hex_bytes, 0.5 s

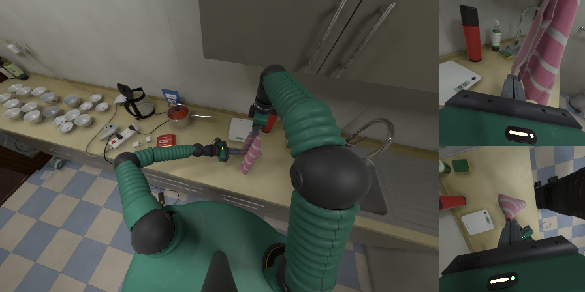R 157 519 386, 1 100 1, -26 1 -97, 2. L 126 755 419, 91 36 17, 18 2 -98, 2. Base. Camera 913, 0 86 52, 100 0 0

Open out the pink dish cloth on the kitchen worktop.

87D79E81187982F388FE889B7537116E667E902FF0800800800
